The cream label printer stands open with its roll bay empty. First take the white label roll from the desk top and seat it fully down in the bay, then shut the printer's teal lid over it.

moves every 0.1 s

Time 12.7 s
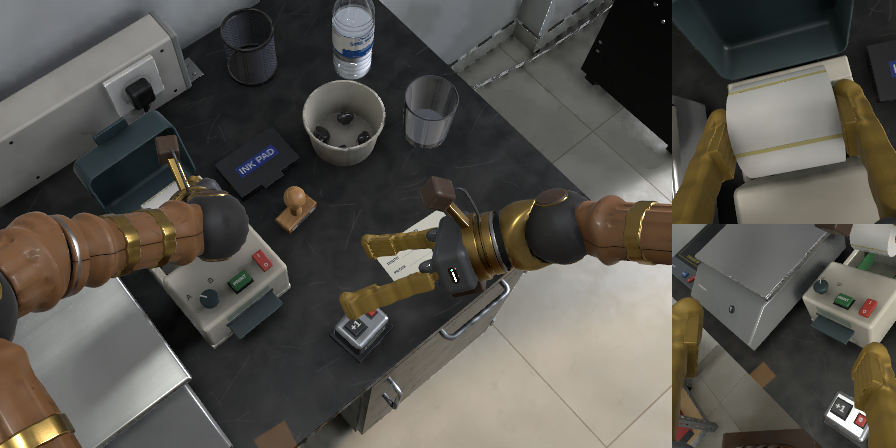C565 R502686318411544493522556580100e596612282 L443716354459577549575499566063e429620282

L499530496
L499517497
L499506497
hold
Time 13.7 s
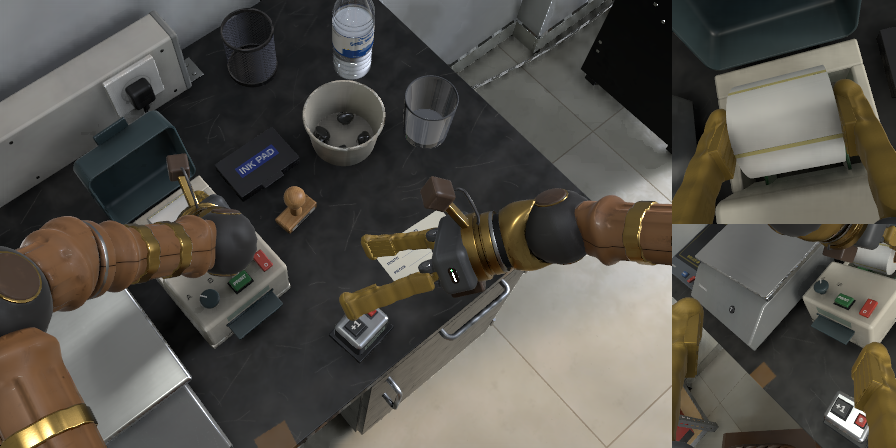C565 R502686318411544493522556580100e596612282 L443725354458576549576500565063e432626285

L501504497
L500505497
L499506497
L499506497
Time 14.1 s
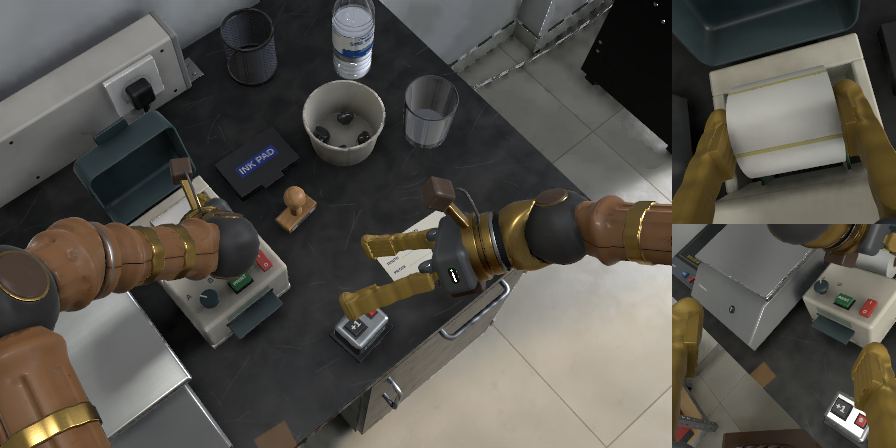C565 R502686318411544493522556580100e596612282 L444727354458576549576500565063e433627286

L499506497
L499506497500499500500
L499506497
L500506498
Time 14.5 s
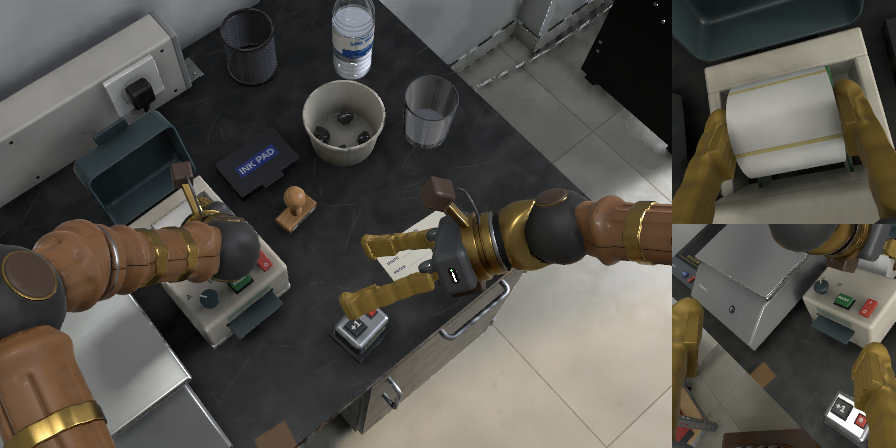C565 R502686318411544493522556580100e596612282 L443729354457576549575500566063e433629286

L500506498
L500506498
L499506497
L499506497
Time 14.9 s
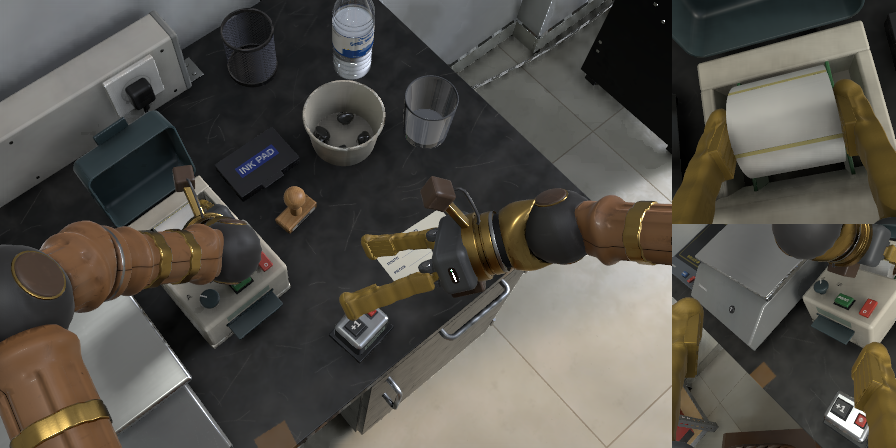C565 R502686318411544493522556580100e596612282 L443732354457576548575500566063e434631287

L499506497
L500505497
L500506497
L500506497
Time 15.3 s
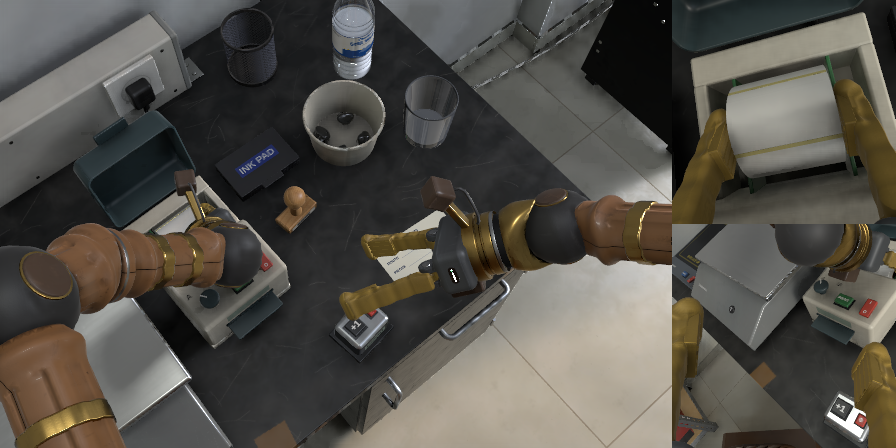C565 R502686318411544493522556580100e596612282 L444734354457576549575500566063e435632288

L499506498
R500499497 L500498498
R500500498 L499498498
hold
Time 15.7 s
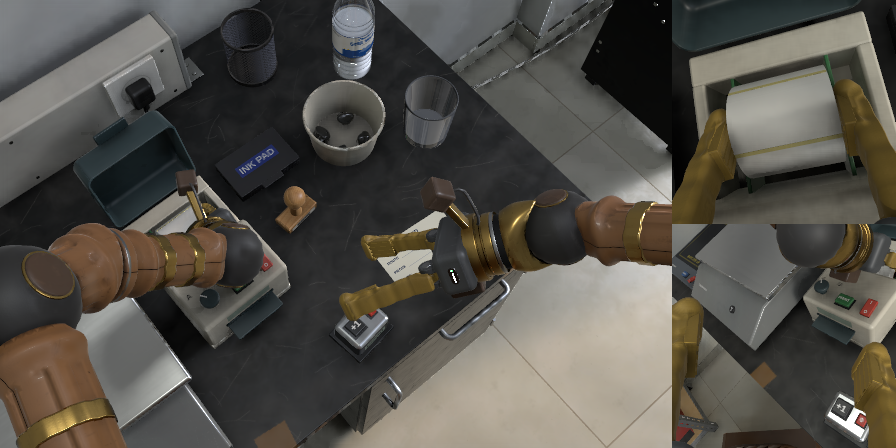C565 R502686318411544493522556580100e596612282 L444734354457576548575500566063e435633288

hold
L499498497
hold
L499499498500500500517
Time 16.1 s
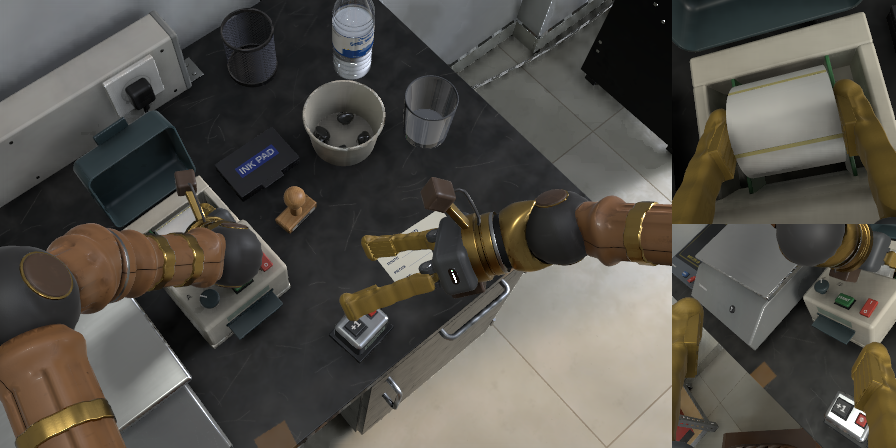C565 R502686318411544493522556580100e596612282 L444734354458576549575500566064e435633288

hold
hold
hold
L499494497
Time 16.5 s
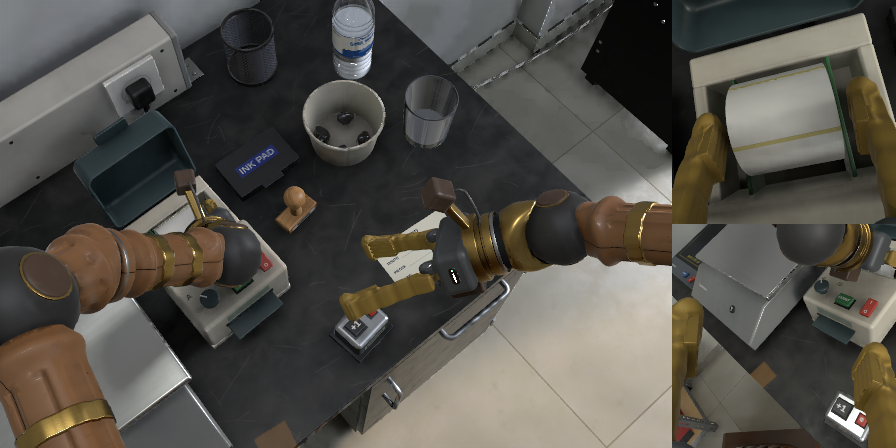C565 R502686318411544493522556580100e596612282 L444734354458577549575500566080e435632287

L499479497
L498462498500500501500
L497448501
L494441505501500502460
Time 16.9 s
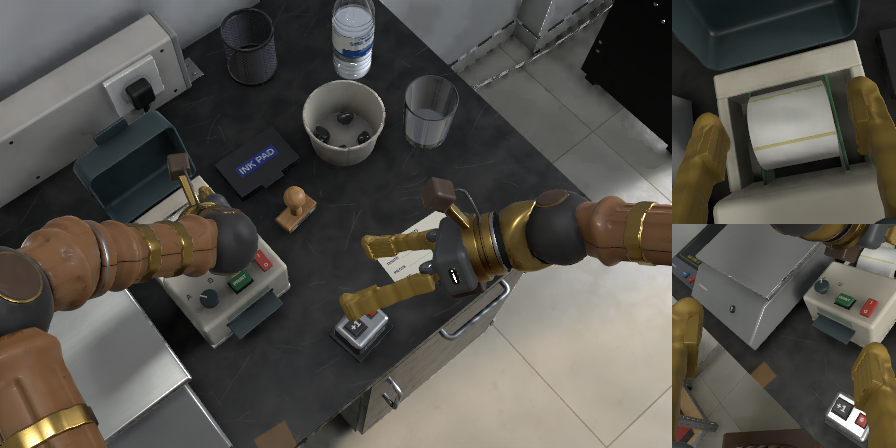C565 R502686318411544493522556580100e596612282 L443722355458576549575500566080e432626285

L488440511501500502460
L481444519502500503460
L473454528502500503460
L466465536503500503465
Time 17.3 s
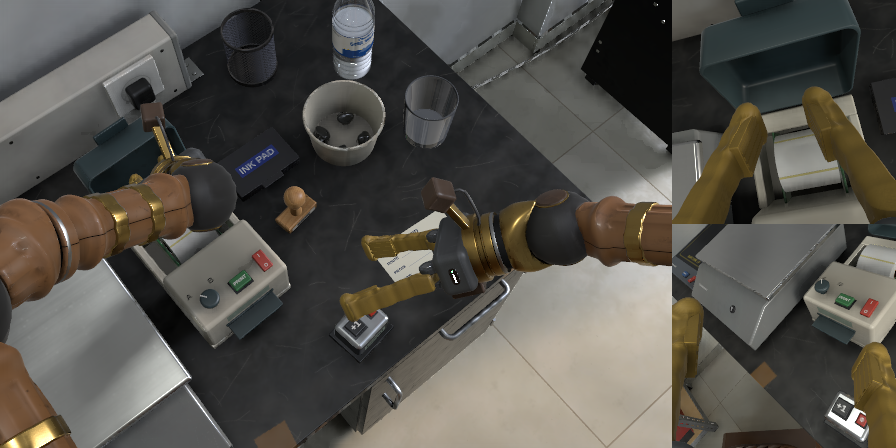C565 R502686318411544493522556580100e596612282 L437705362456574551575500566017e429617280

L461477541
L458486543503500503500
L458495543503500503500
L461501540503500503500
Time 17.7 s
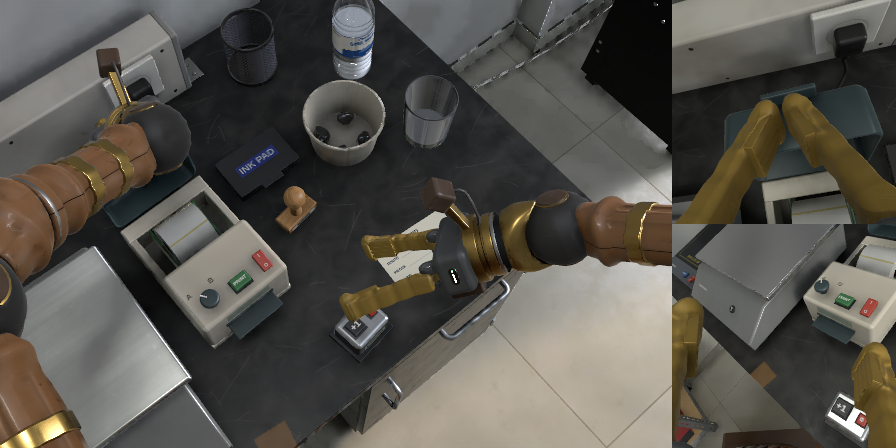C565 R502686318411544493522556580100e596612282 L423701377454572552575501566002e430619282

L469509532
L478516522502500502500
L487522510
L494524502
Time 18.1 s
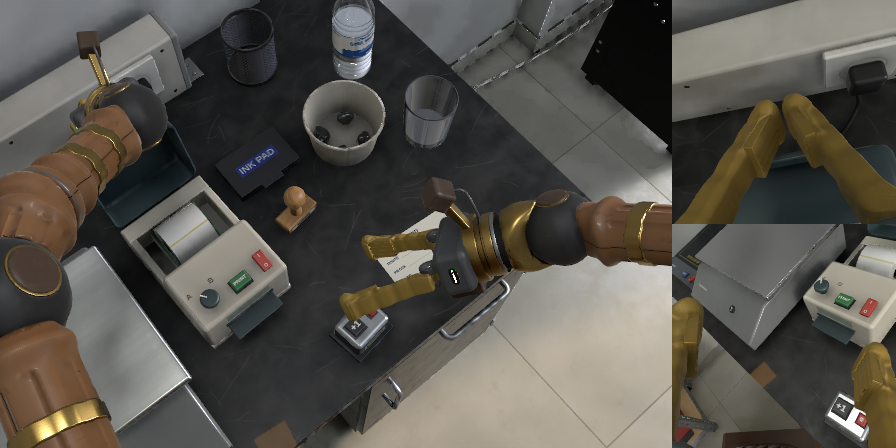C565 R502686318411544493522556580100e596612282 L416705386452570553575501566002e435627287

L500521496
L504513492
L507503488
L510493484
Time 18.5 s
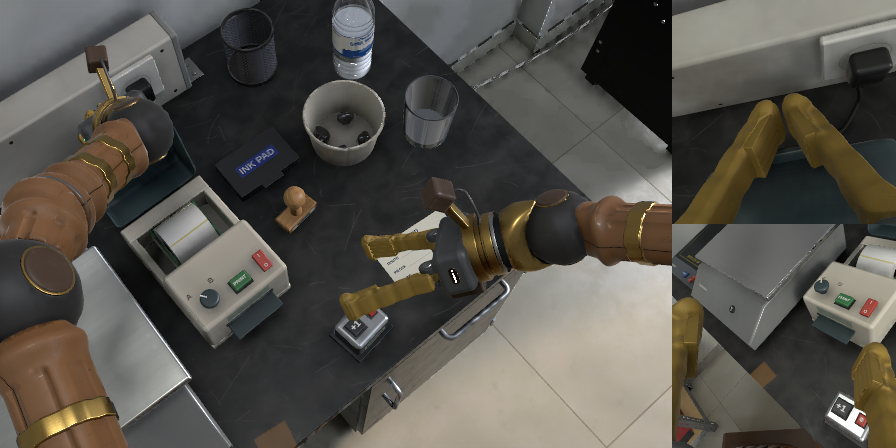C565 R502686318411544493522556580100e596612282 L417710385452570553575501566002e436630288

L514488479
L518486474
L523486470
L526489467500500500500
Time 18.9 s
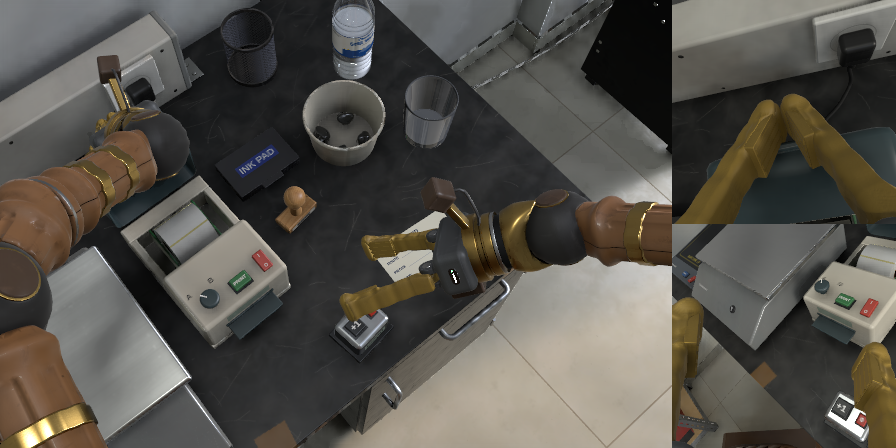C565 R502686318411544493522556580100e596612282 L423706378452569554575500566000e432623285

L529494464500500500500
L531499462500500500497
L532504460
L531510461500500501506
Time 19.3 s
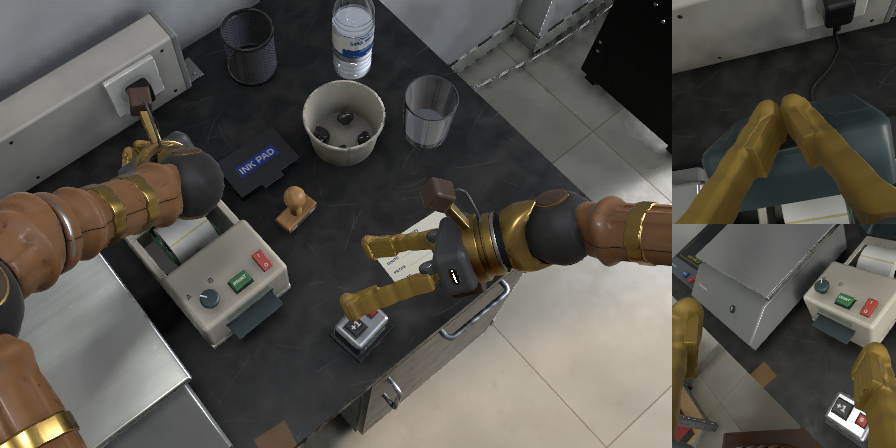C565 R502686318411544493521556580100e596612282 L434705366453569555576500565000e430618282

L528515463
L525519467
L520522473
L516522478
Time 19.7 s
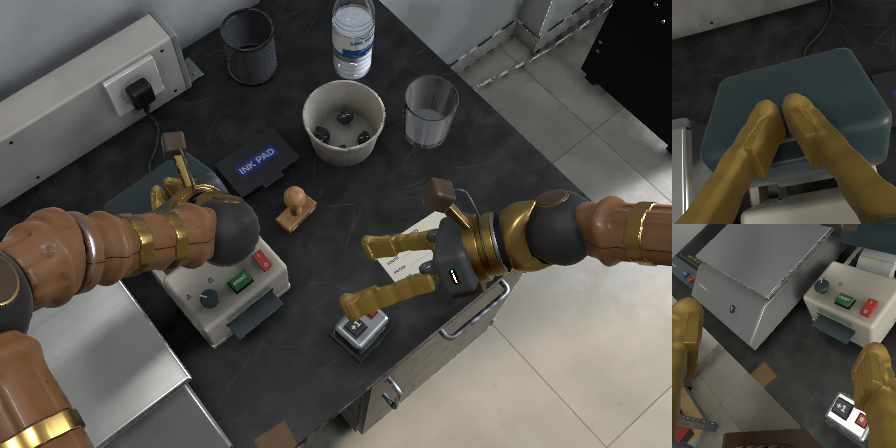C565 R502686318411544493522556580100e596612282 L442712356452568555576500565002e431619283

L513521482
L511519484
L509517487
L508514488
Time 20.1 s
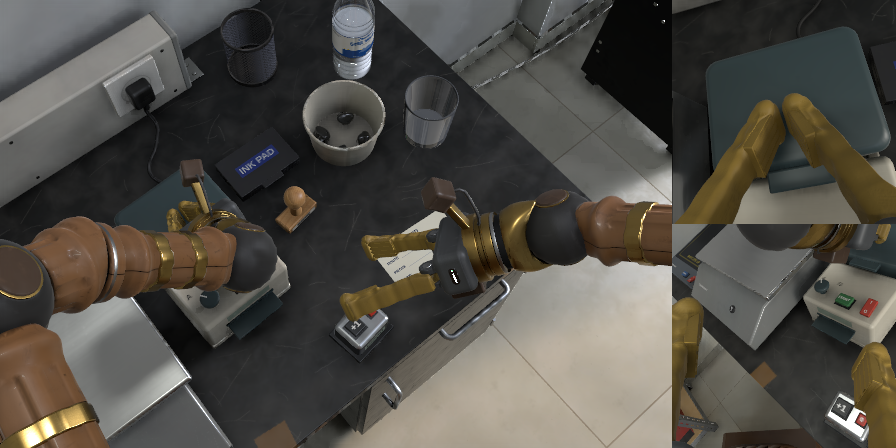C565 R502686318411544493522556580100e596612282 L446718352452568555576500565002e433623285

L508512488
L507508489
L505505492
hold
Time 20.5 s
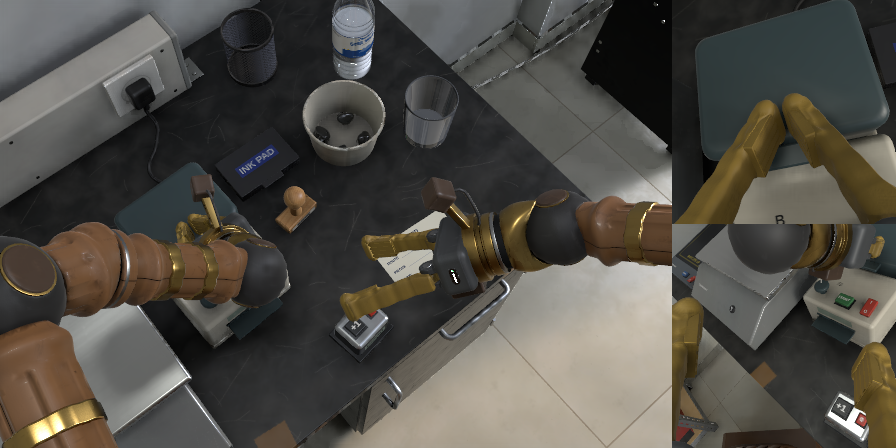C565 R502686318411544493522556580100e596612282 L448721349452568555576500565002e434625286

hold
hold
L503485494500500500540
L507471489500500500540
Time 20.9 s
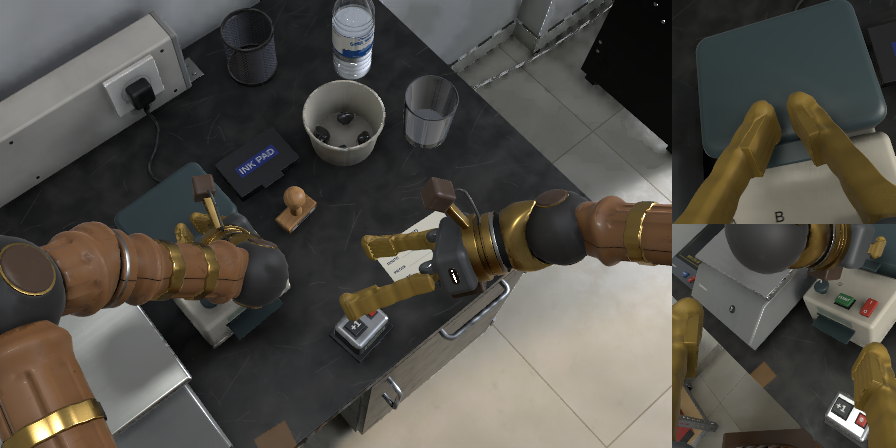C565 R502686318411544493522556580100e596612282 L449719349452568555576500565015e434625286

L512459483500500500540e505476497
L516456479500500501540
L519457475500499501540
L522459473500499501540
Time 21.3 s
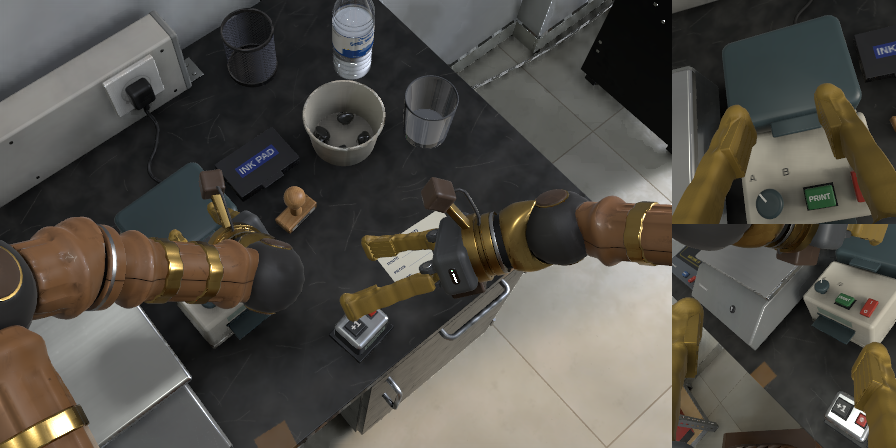C565 R502686318411544493522556580100e596612282 L455705342452568555576500565044e433615283

L522465473500499500540
L519471476500500500540
L512482483499500500531
hold
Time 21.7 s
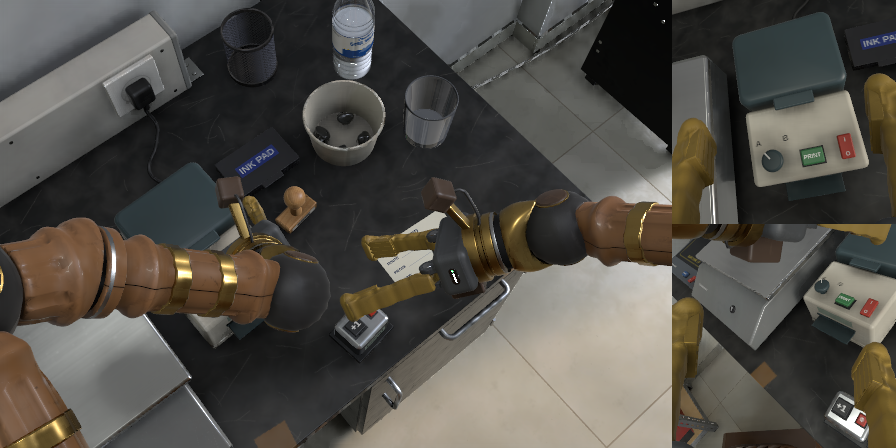C565 R502686318411544493522556580100e596612282 L460697335452568555576500565100e434608280

L502497495
hold
L500499498
hold
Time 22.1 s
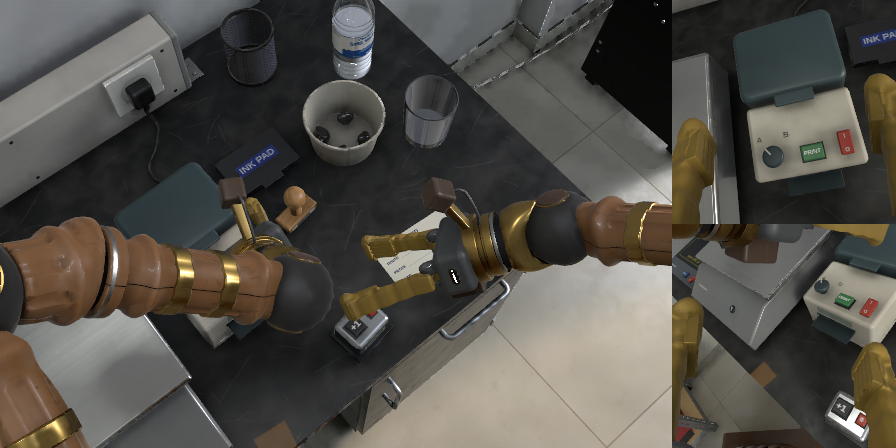C565 R502686318411544493522556580100e596612282 L461696335452569555576500565100e434608280

hold
hold
hold
hold
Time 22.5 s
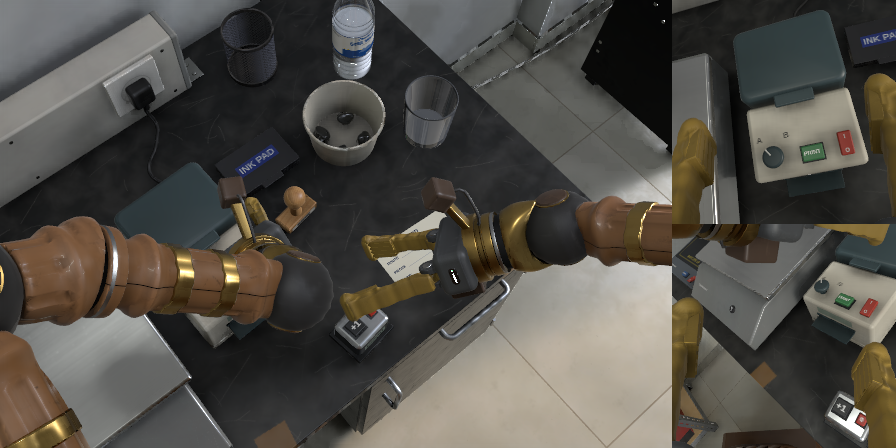C565 R502686318411544493522556580100e596612282 L461696335452569555576500566100e434608280

hold
hold
hold
hold
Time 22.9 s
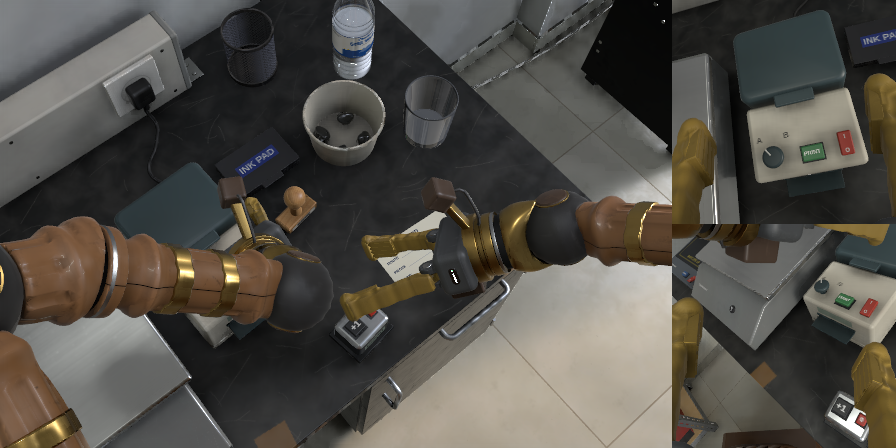C565 R502686318411544493522556580100e596612282 L461696335452569555576500566100e434608280

done
